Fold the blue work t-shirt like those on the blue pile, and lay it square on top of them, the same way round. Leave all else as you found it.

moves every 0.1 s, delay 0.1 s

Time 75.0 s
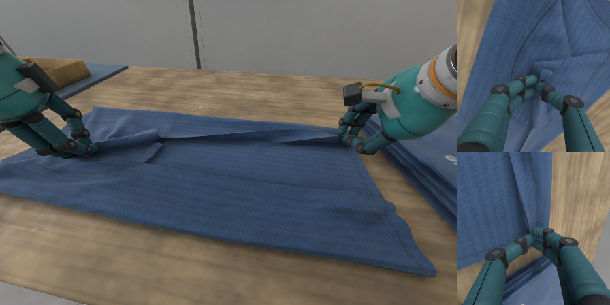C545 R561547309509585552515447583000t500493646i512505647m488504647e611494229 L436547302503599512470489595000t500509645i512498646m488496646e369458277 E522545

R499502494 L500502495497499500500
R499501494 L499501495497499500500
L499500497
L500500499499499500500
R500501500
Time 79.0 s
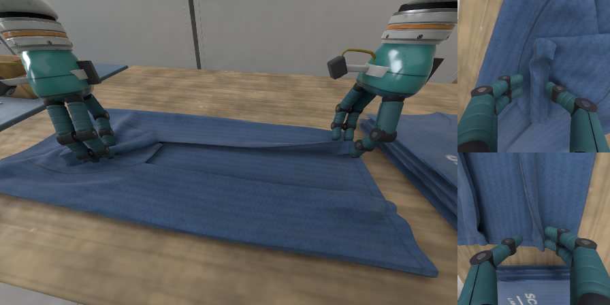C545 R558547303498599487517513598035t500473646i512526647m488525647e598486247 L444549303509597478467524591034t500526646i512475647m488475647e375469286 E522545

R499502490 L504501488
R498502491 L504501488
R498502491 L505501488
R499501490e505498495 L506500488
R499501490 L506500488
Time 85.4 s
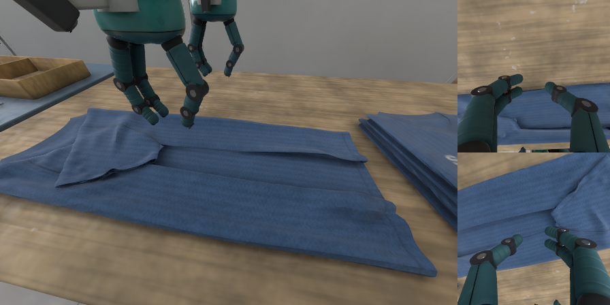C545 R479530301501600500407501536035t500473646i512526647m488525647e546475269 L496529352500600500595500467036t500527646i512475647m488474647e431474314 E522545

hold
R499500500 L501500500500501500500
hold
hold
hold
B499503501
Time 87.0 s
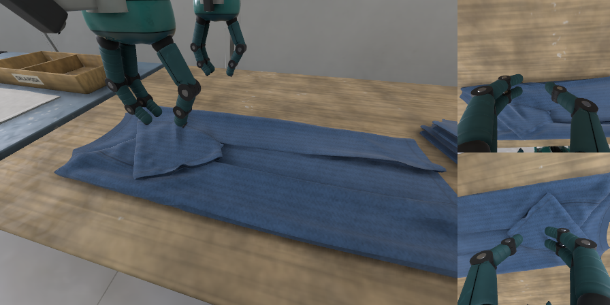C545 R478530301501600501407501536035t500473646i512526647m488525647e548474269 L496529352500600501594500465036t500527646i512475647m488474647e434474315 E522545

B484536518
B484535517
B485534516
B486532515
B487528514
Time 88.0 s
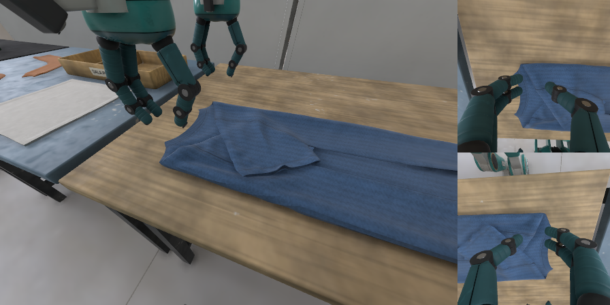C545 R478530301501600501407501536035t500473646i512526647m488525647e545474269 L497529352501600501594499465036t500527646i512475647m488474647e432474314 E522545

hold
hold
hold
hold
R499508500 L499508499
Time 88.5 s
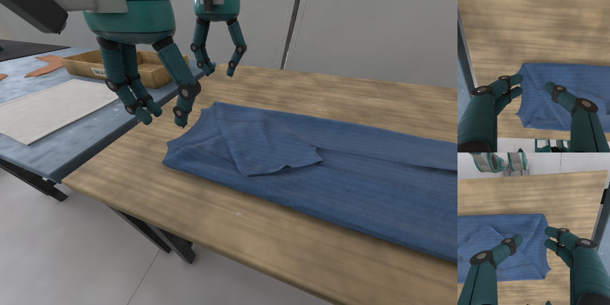C545 R478530301501600501407500536035t500473646i512526647m488525647e545474269 L496529352501600501594500465036t500527646i512475647m488474647e431474314 E522545

R499516501 L498516498
R499522501 L498523498
R499525502500499501500 L498525498
R499527501 L499527498499500500500
R500526501 L500527499
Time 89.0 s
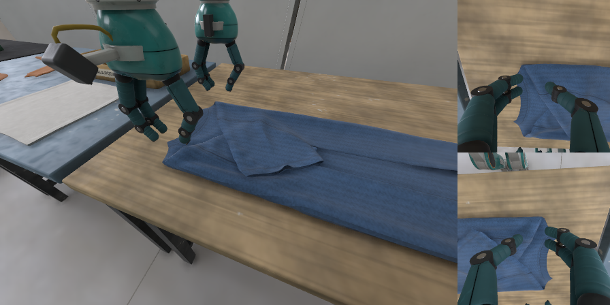C545 R477541302500600500406500535035t500473646i512526647m488525647e544481268 L496541350500600500594500465036t500527646i512475647m488474647e431480313 E522545

R500523501 L500524500
R500519501 L499521500
R499514501500500500500 L499515500
R500511500 L500511499
R500508500 L500507499
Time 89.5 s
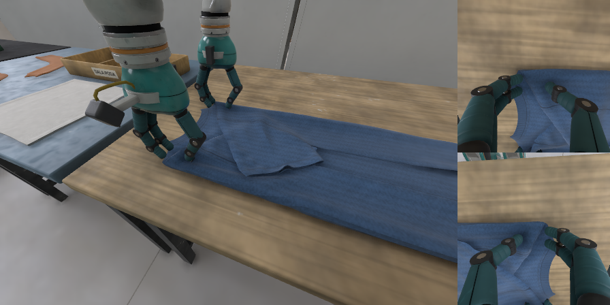C545 R477551302500600500406500535035t500473646i512526647m488525647e543486266 L496551350500600500594500465036t500527646i512475647m488474647e432484312 E522545

R500505499 L500506500
R501504500t500499500 L500504500
R501504500 L500504499
hold
R500504500
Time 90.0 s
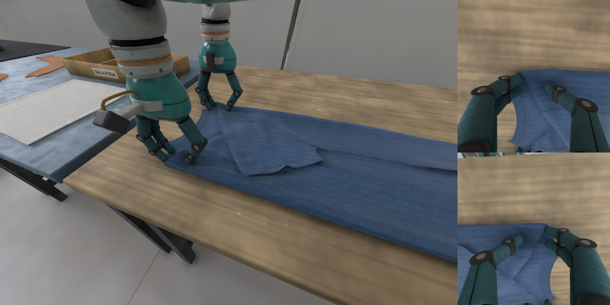C545 R477552302500600500406500535034t500474645i512526647m488525647e542486266 L496552350501600500594499465035t500526645i512475647m488474647e432485312 E522545

Lm500501500
Rt500498501m500501500
R501503500t500502501i500495500m500496500 Lt500497500i500505500m500505500
R502503500t500503501m500495500 L500503499t500496500
R503503500t500504501i500495500 L501503499i500506500m500505500
R503504499t500504500i500494500m500495500 L502503499t500496500i500506500m500505500
R503504499t500504500i500494500m500495500 L502504499t500496501i500506500m500505500
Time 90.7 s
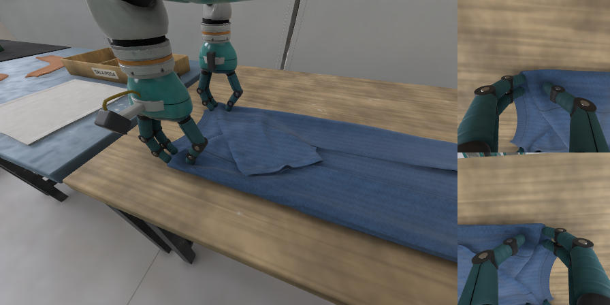C545 R478552302501600500406500535026t500478645i512520647m488521647e543487266 L496552350501600500594499465027t500523645i512480647m488478647e432485312 E522545

R503503499t500504500i500494500m500495500 L502504499i500506500m500505500
R503503499i500494500m500495500 L502503499t500496500i500506499m500505500
R503503499t500503501i500494500m500495500 L502503499t500495500i500506499m500505500
R502503499t500503501i500494500m500495500 L502503499i500506500m500505500
R503503499t500503501i500494500m500495500 L502503499500500501500t500496501i500505500m500506500
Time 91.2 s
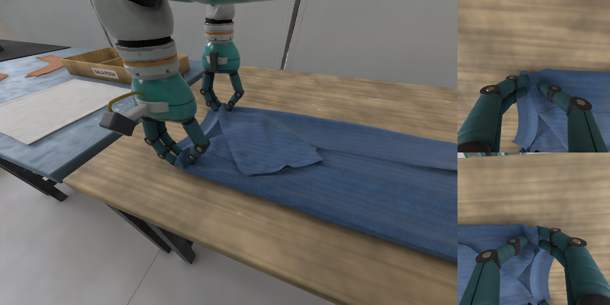C545 R480552301500600500406500535013t500483645i512513647m488514647e545487266 L498552350501600500594499465015t500517645i512487647m488484647e433485312 E522545

R503503499t500504501i500494500m500494500 L502504499t500496501i500506500m500506500
R503504499t500504500i500493499 L502504499t500495500i500507499m500506499
R503504499t500504500i500492499m500494499 L501504499t500494500i500507499m500507499
Rt500499500i500492499m500493499 L501504499t500499500i500508499
Rt500499500i500497498 Li500508499m500506500
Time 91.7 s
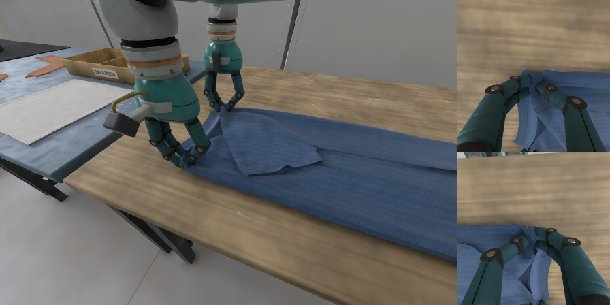C545 R481552301500600501406500535005t500487645i512508648m488509647e547487266 L499552349501600500594499465006t500513646i512490648m488489647e434485313 E522545

Ri500498498m500494499 Li500506498m500506499
Rm500493499 Li500503498m500507499
Rt500499500 Lm500507499
Rt500501500i500497499m500497499 Lm500507499
Rt500509497i500491497m500492496 Lm500504499
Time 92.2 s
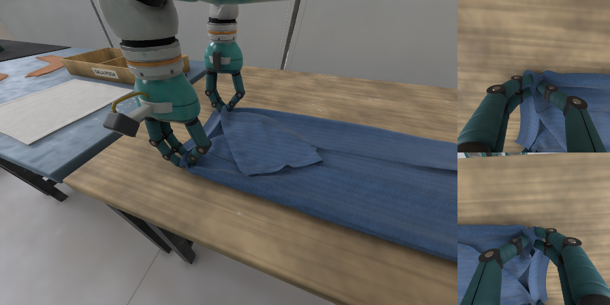C545 R481552301500600501406500535005t500485645i512508647m488506648e547487266 L499552349501600500594499465004t500514646i512492648m488494648e434485313 E522545

Rt500517493i500485494m500486493 Lt500492497i500508497m500506497
Rt500521490i500482491m500482491 Lt500485493i500514494m500511494
Rt500520490i500483491m500483491 Lt500478489i500519491m500517491
Lt500478489i500519491m500517491
hold
Li500518491
hold
R501501500 L500502500
R502497500 L501498499
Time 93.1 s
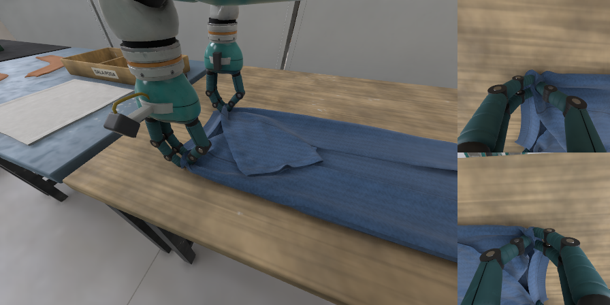C545 R481552301500600501406500535000t500488644i512505646m488504647e547487266 L499552349500600500594500465000t500512645i512494647m488496646e434485313 E522545

R502491500 L502492498
R503484499 L504484498
R505479497500500501500 L506478498
R508475496501500504500e520488502 L509475497501500501500
R511472496502500507500 L511473496502500502500
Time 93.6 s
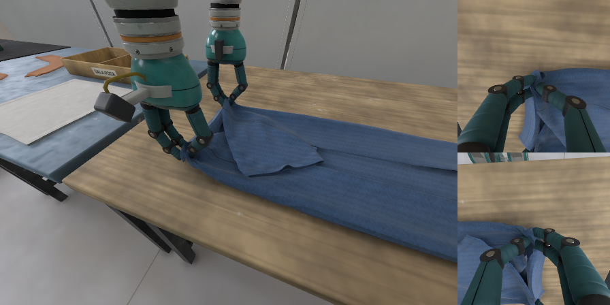C545 R483546300500600501406499535000t500488644i512505646m488504646e550484267 L501546348500600500594500465000t500511645i512494647m488496646e435482313 E522545

R514471495502500508500 L514472495502500503500
R516472494502500508500 L516472494502500503500
R517473494502500508500 L517473494502500502500
R519473494502500509500 L518474493502500502500
R520473493503500509500 L519473493502500502500
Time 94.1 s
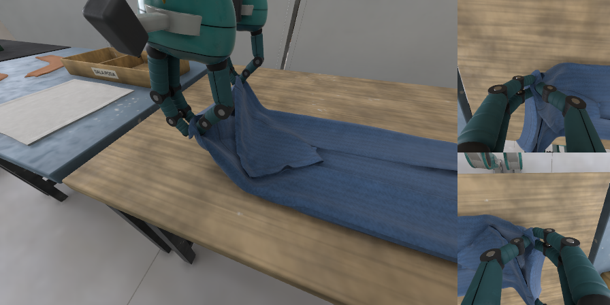C545 R491529297484599506408483534000t500488644i512505646m488504646e570480264 L509529345496600505594505465000t500511644i512494647m488496646e443473315 E522545

R520474493503500509500 L519473494503500502500
R519475493502500508500 L519474494503500502500
R518476493502500508500 L519475494503500502500
R519476493502500508500 L519475494503500501500
R522476493502500507500 L520476493503500500500
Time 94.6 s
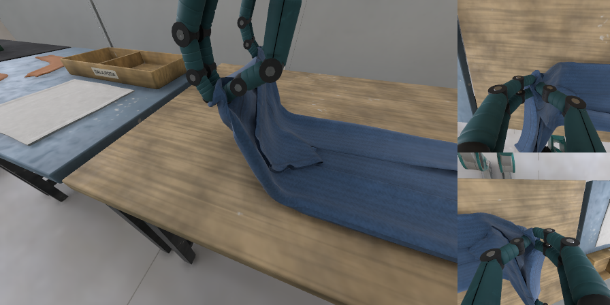C545 R501515293469594512412467533000t500489644i512505646m488504646e587479258 L519515342493599510593511466000t500511644i512494647m488496646e453465314 E522545

R523476492502500507500 L521477492503500500500
R522477492502500508500 L521477491503500501500e520479495
R522478492502500508500 L521478492503500501500e520478494
R521480492502500507500 L520480493503500501500e520484493
R518483492502499506500 L518483492
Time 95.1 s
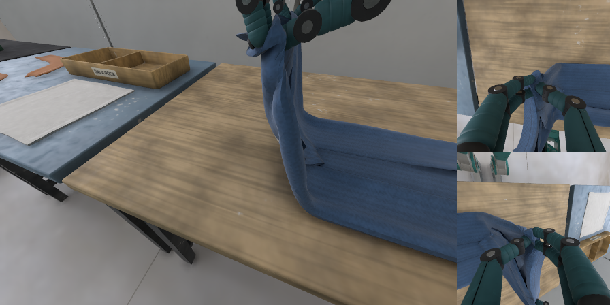C545 R512502289456588517417453531000t500489644i512505646m488504646e601478247 L530502337492598516593513466000t500511644i512495647m488496646e464455311 E522545

R514488494502499504500 L514486494502500500500
R510491496501500503500 L510490496
R506494498500500502500 L506494497501501500500e506491496
R503498499 L503497499
hold
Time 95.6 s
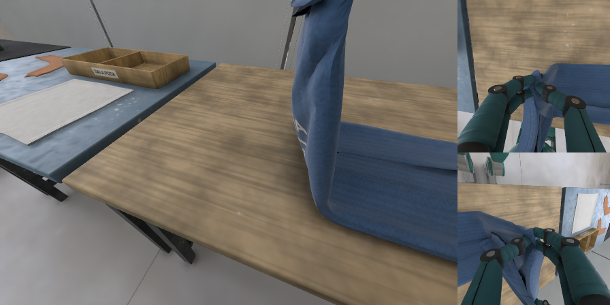C545 R518496287451585518420447529000t500489644i512505646m488504646e606478242 L536496335491598519593515466000t500511644i512495647m488496646e469451308 E522545

R500501500
hold
hold
hold
hold
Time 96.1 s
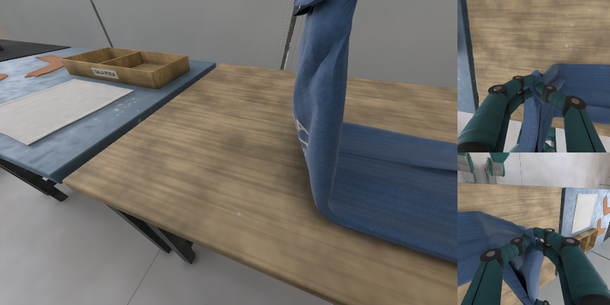C545 R518496287451585518420447530000t500489644i512505646m488504646e606478242 L536496335491598519593515466000t500511644i512495647m488496646e469451308 E522545

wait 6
R499500500
L499500501 B500499500
R498500501 L498500501 B500498499
R497500501 L497500501500499500500 B501497499
R496500501 L496500501 B501496499
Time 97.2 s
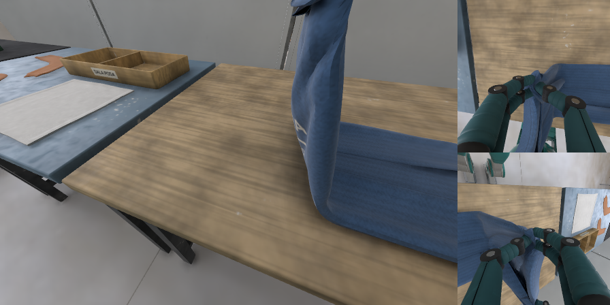C545 R517497287451585518420447530000t500489644i512505646m488504646e605478243 L535496335491598519593515466000t500511644i512495647m488496646e468451309 E522545

R496500501 L495500502 B500496499
R495500501 L494501501 B500495499
R493500501 L493500501 B501494499
R492500502 L492500502 B501493498
R493500503500499501500 L492500503 B501493498
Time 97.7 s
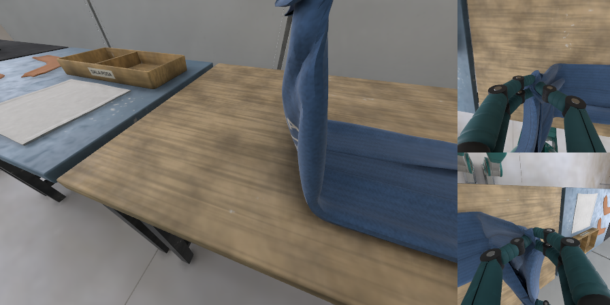C545 R514497288451585518420447530000t500489644i512505646m488504646e603478245 L532496336491598518593515467000t500511644i512495647m488496646e465451310 E522545

R492500503 L491500503 B501492498
R490500502 L490499503500499500500 B501492498
R489500502 L489500503 B501491498
R489500503 L488500504 B501490497
R488500503500499500500 L487500504 B501489497
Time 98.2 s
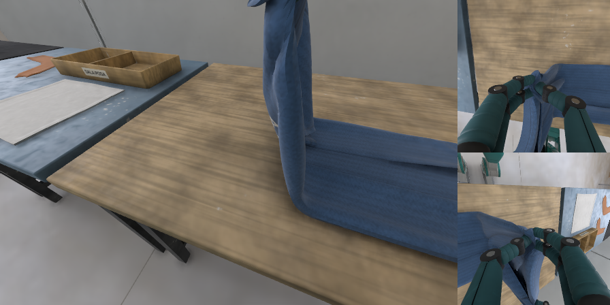C545 R509497289450585518420447529000t500489644i512505646m488504646e599478249 L526496338491598518593515467000t500511644i512495647m488496646e459451312 E522545

R488500503 L487500503500499500500 B501488497
R487500503 L486500504 B501488497
R486500504 L485500504 B501488497
R485500504500499500500 L484500504 B502487497
R484500504 L483500505500499500500 B502486496
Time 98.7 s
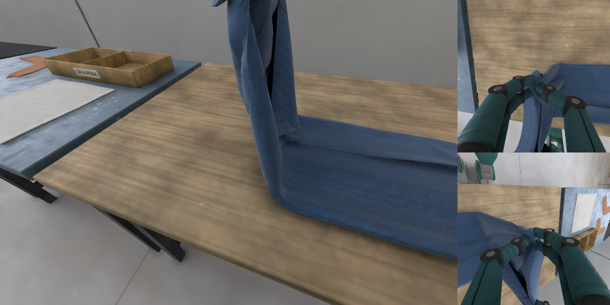C545 R502497292450585517420447528000t500489644i512505646m488504646e594477254 L518496340491598518594515468000t500511644i512495647m488496646e452452314 E522545

R485500504 L484500505 B502486496
R485499504 L483500504500499500500 B501485496
R483499503500499500500 L482500504 B501485496
R482500504 L482500504500499500500 B502485496
R482500504501499500500 L481500505 B502484496
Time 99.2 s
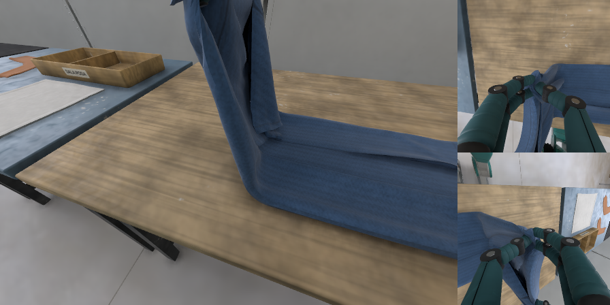C545 R494497294450585516419447527000t500489644i512505646m488504646e587476258 L510496342491598518594514470000t500511644i512495647m488496646e443452315 E522545

R482500505 L480500506 B502483496
R483500504500499500500 L481500505500499500500 B502483496
R482499504 L481499504 B502484496
R480500504500499500500 L479500505500499500500 B502483496
R480500504 L478501505 B502483496
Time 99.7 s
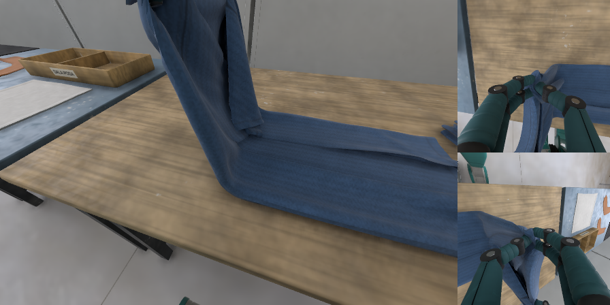C545 R483497296450585516419447525000t500489644i512505646m488504646e577474263 L498496345491598518595514471000t500511644i512495647m488496646e433452315 E522545

R481500504500499501500 L480500505500499500500 B501483495
R481500504 L480499505 B501483495
R480500504500499500500 L479500504500499500500 B502482495
R480500504 L478500504 B502482496
R481500504 L479500505500499501500 B502482496
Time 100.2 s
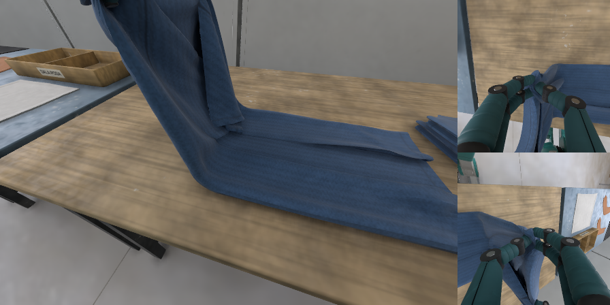C545 R472497299449585515419447524000t500489644i512505646m488504646e568473266 L487496348491598518595514473000t500511644i512495647m488496646e423452313 E522545

R481500504500499500500 L479500505 B502483496
R480499504 L479500504500499500500 B502483495
R480500504 L479500505 B502483495
R481500504501499501500 L479500505500499500500 B502482496
R481500503 L480500504 B502483496
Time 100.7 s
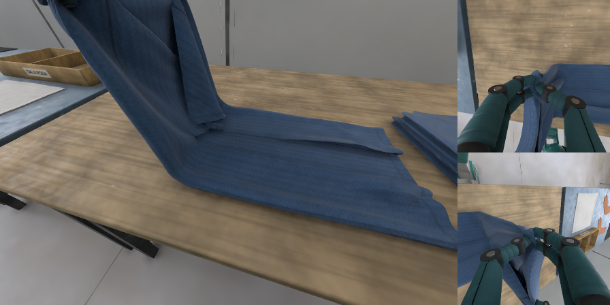C545 R462497301449585514418447523000t500489644i512505646m488504646e558471268 L476496350490598518595515474000t500511644i512495647m488496646e414452311 E522545

R482500503500499500500 L480500504500499500500 B502483496
R481500503 L479500504 B502483495
R481500503500499500500 L479500504500499500500 B502483496
R482499503 L481500503500499500500 B501484496
R483499503 L482500503500499500500 B501484496
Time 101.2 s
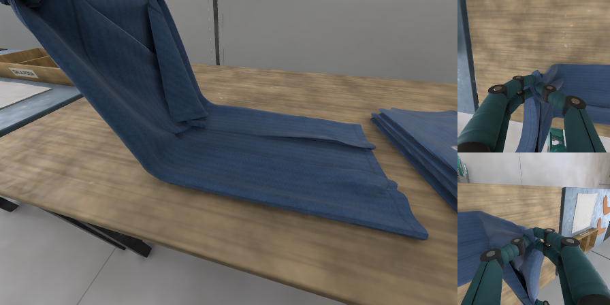C545 R452497303449585513418447521000t500489644i512505646m488504646e548469269 L465497352490598518596515476000t500511644i512495647m488496646e405451308 E522545

R482500503500499500500 L481499503500499500500 B502485496
R483500503 L482499503 B502485496
R483500503 L482501504500499500500 B502486496
R484500502 L483501503 B501486496
R485500502 L484499503500499500500 B501486497
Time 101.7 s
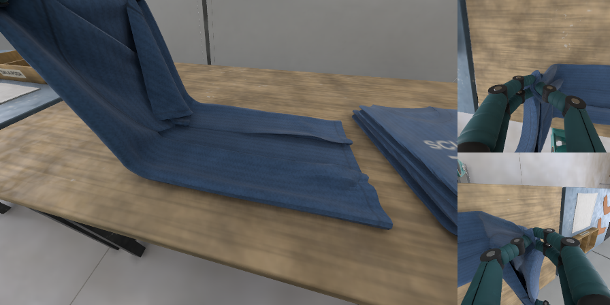C545 R443497304449585512418447521000t500489644i512505646m488504646e539467269 L455497354489598518596515477000t500511644i512495647m488496646e399451304 E522545

R485500502500499500500 L484499502 B501487497
R486499502 L485500502 B502488497
R487500503 L485501503 B502488497
R487500502 L486500503500499500500 B501488497
R488499501501499501500 L488499502 B501489497
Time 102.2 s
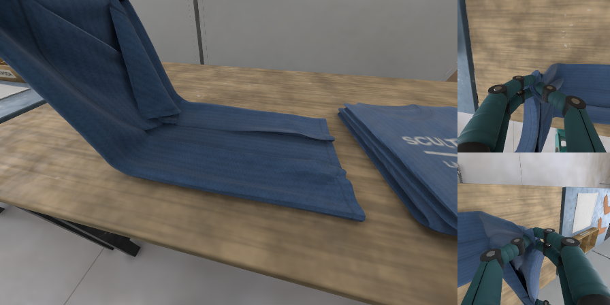C545 R436497306449585512417447520000t500489644i512505646m488504646e532466268 L448497356489598517596515478000t500511644i512495647m488496646e394450302 E522545

R489499501 L488499501 B501490497
R489500502 L488500502 B501491497
R489501502 L489501503 B501492498
R491500501 L490500502500499500500 B501492498
R492500500500499500500 L491500501 B501493498
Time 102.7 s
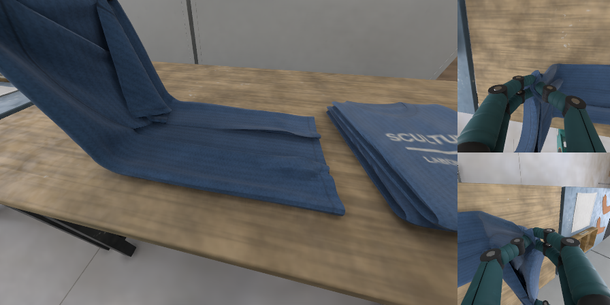C545 R430497307448585512418447519000t500489644i512505646m488504646e525465267 L441497357489598517597515479000t500511644i512495647m488496646e391450299 E522545

R493500501 L493499501 B501493498
R493500501 L493500501 B501494499
R495500501 L494500501 B500495499
R496500500 L495500501 B500496499
R496500500 L496500500 B500497499
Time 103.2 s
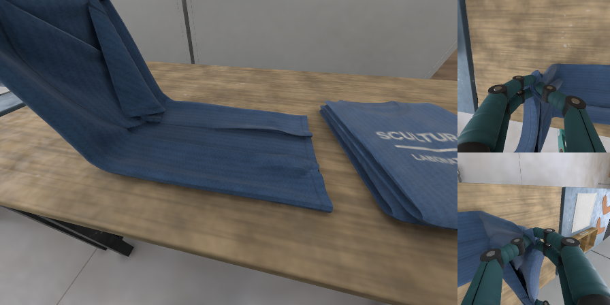C545 R427497307448585511417447518000t500489644i512505646m488504646e521464266 L438496357489598517597515479000t500511644i512495647m488496646e389450298 E522545

R497500500 L497500500 B500498499
R498500501 L498500501 B500498500
L498500501
hold
hold
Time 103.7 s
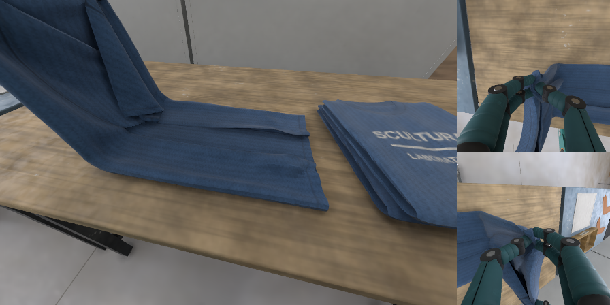C545 R426497307448585511417447518000t500489644i512505646m488504646e520463265 L437496357489598517597515480000t500511644i512495647m488496646e388449297 E522545

R499500500
hold
hold
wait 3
R504497499 L504497499
R509494499 L508493499
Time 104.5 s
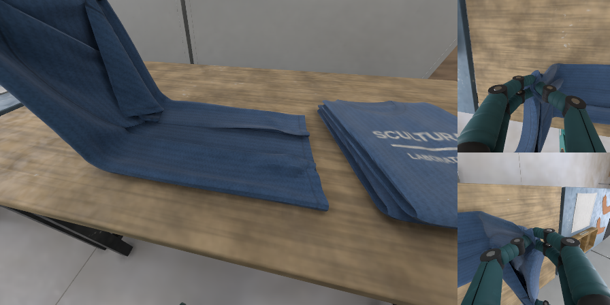C545 R426497307448585511417447518000t500489644i512505646m488504646e520463265 L437496357489598517597515480000t500511644i512495647m488496646e389449297 E522545

R514491498 L513490498
R517489496 L517488497
R522487495 L523487496
R527486494 L527487495
R533490493 L531490494500499500500
